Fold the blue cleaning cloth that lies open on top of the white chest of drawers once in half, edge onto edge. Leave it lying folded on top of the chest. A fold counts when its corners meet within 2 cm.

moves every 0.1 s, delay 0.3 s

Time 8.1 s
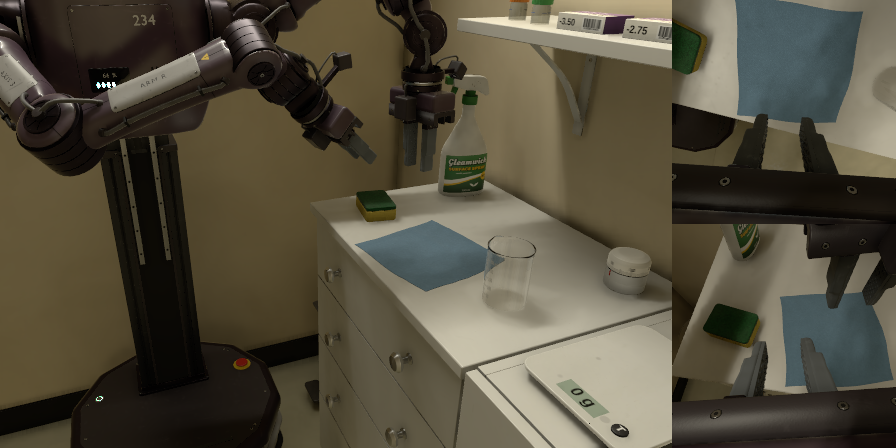C526 R515579482561569538556496417031e405555437 L537581474502600497557497418030e520489546

R498518501e502517501 L499518501e501519498
R498518501e501517501 L499518501e501519498
R499517500e502517501 L499516501e500518498
R499518500e502518501 L498517501e500519498
R498518501e502518501 L498518501e500520498
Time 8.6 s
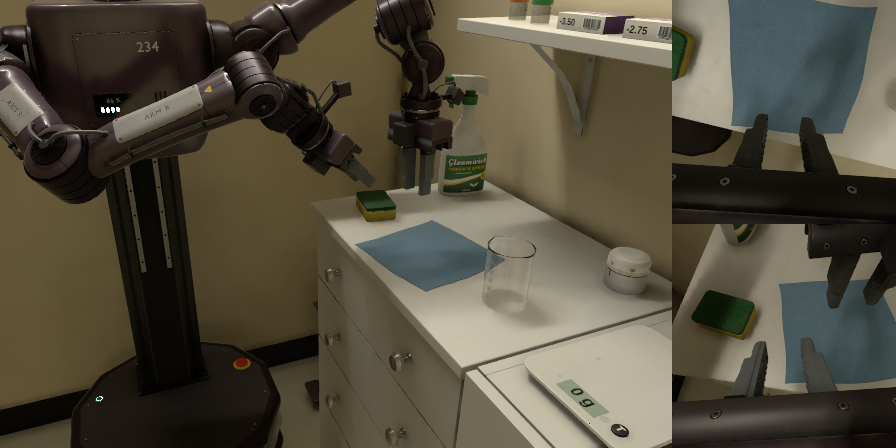C526 R514590482561569538556496417031e405566437 L537592473502600497557497418030e520500546

R498519501e501519501 L499519501e501520498
R499518501e501518501 L499518501e501519498
R499516500e502517501 L499517500e500518498
R498514500e503516500 L499514500e499518498
R498511501e503513500 L499510501e499515499
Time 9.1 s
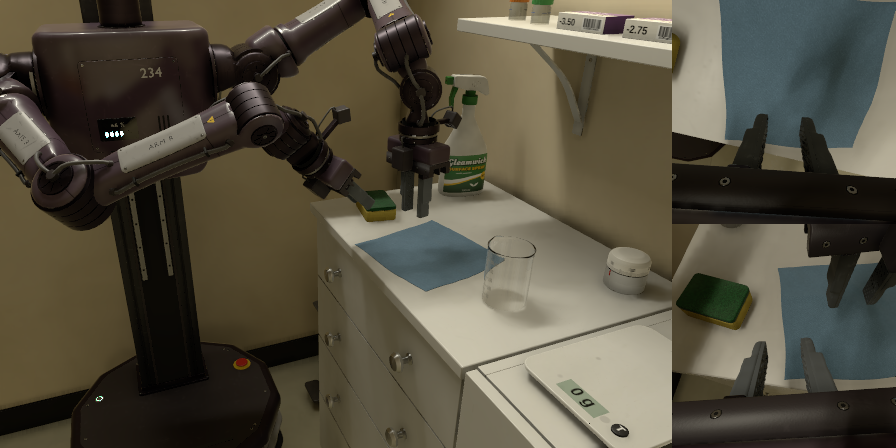C526 R514600482561569538556496417031e405577437 L537602474502600497557497418030e520511546

R499507501e502508501 L498506501e500510499
R499503501 L498503501
hold
hold
hold
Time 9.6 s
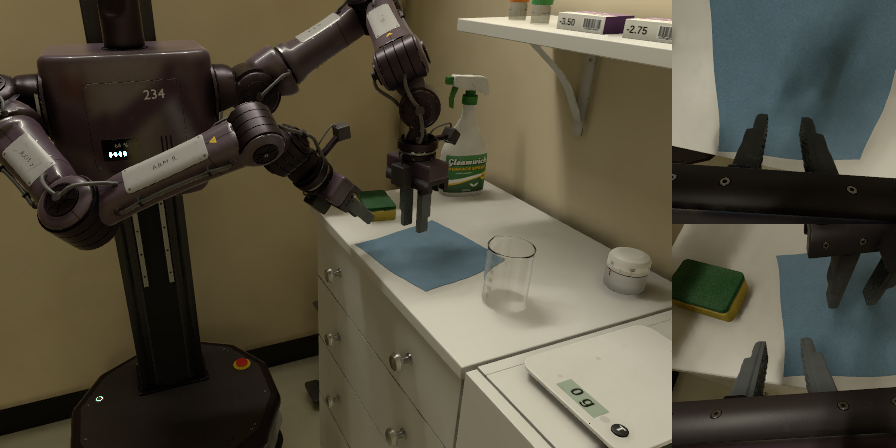C526 R515607482561569538556496417031e406585437 L537608473502600497556496418030e520519546

R499501500 L504500513e494494506
R499502500e500496497 L510501526e489492516
R499503501e499494495 L514503537e488497524
R499505500e499496496 L518506544e487499527
R499509499 L519508546
R499511498 L517510543
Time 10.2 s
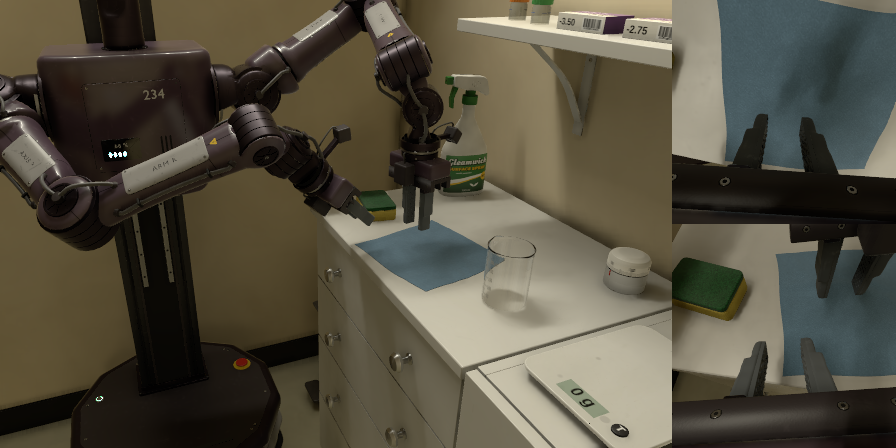C526 R515607482561569538556497417031e405584436 L538609477502600497557497418030e517517550

R499514499 L513512534501501499500
R499514499 L508513523
R499513499 L503513512
R499512500 L501511504
R499509501 L499509501
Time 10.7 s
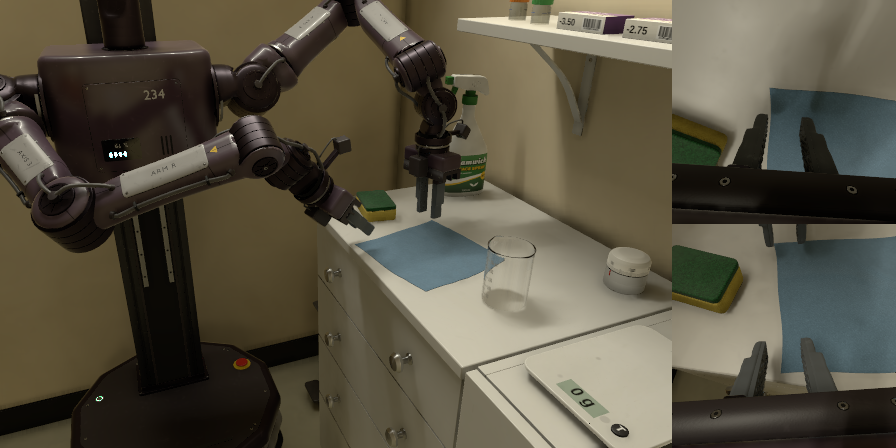C526 R515613481561569538556496417031e404585435 L548614502502600497556496417030e509516563

R499506501 L499507500
R498503501
R498502500
hold
hold
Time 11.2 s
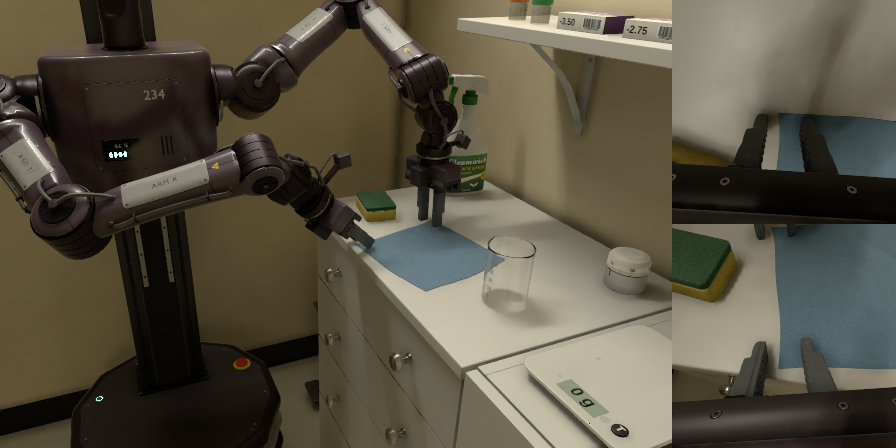C526 R515619481561569538556496417031e403588436 L550620505502600497556497417030e510518563

R498502500500499501494 L499502500500500500494
R499503500
hold
hold
hold
hold
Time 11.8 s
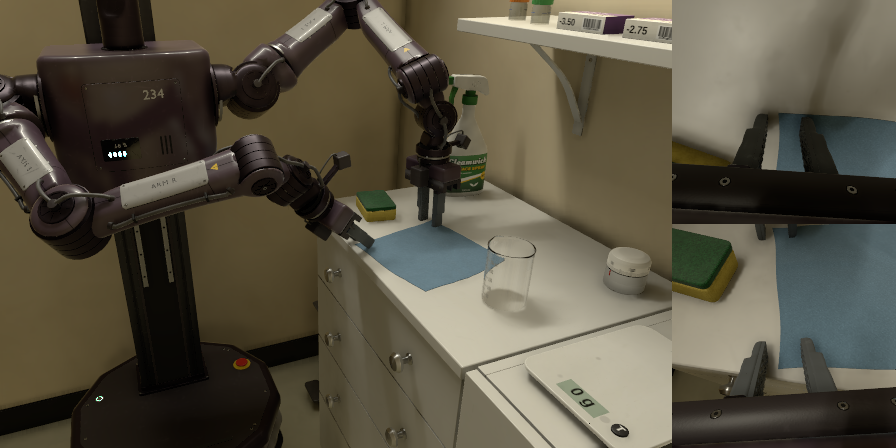C526 R515619481561569539557497418031e403588436 L550620505502600497556497417030e510518563

R499503500500500501494 L499502500500500500494
R499503499 L500502499
R500503498500500501494 L500503498500500500495
R501503497 L501503498
R500503498500500501496 L500503498500500501496
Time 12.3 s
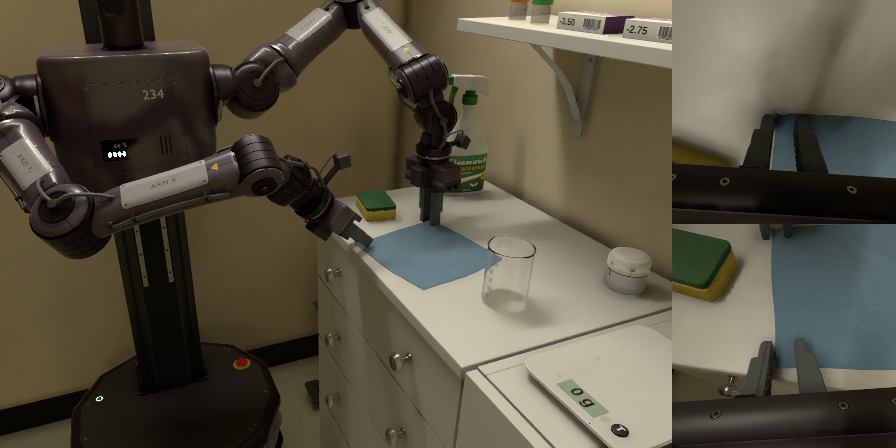C526 R515619481561569539556496418019e403588436 L550620504503600497556496417018e510518563

R501504497 L501503497
R501504497499500501495 L500503498500500501495
R501504496 L500503498
R501504497 L501503497
R501504496 L501503497
